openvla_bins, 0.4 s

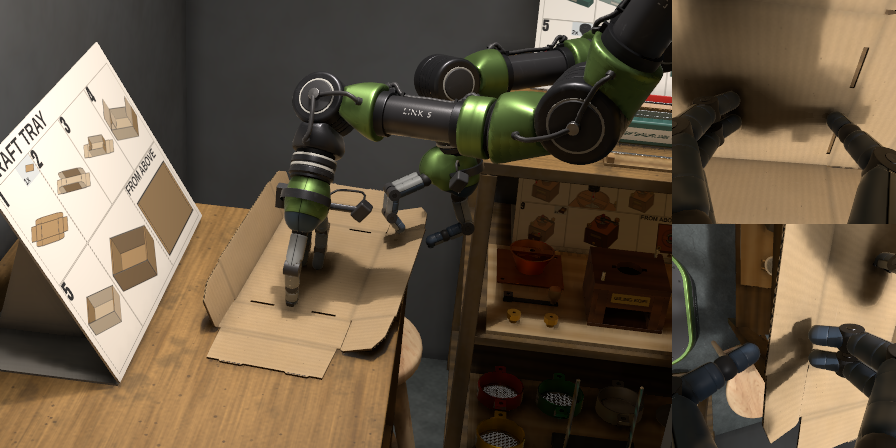R 111 21 1638, -48 86 18, -87 -42 -27, 40, tips 0 -29 129, 12 28 131, -12 28 131. L -47 70 1526, -8 86 50, -23 47 -85, 80, tips 0 49 146, 12 -48 147, -12 -47 147. Camera 1642, 6 -87 -48

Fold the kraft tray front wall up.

110 106 121 128 128 128 80 128 128 128 128 128 128 128 128 128 128 128 128 128 128 128 161 128 128 128 128 128 128 128 128 128
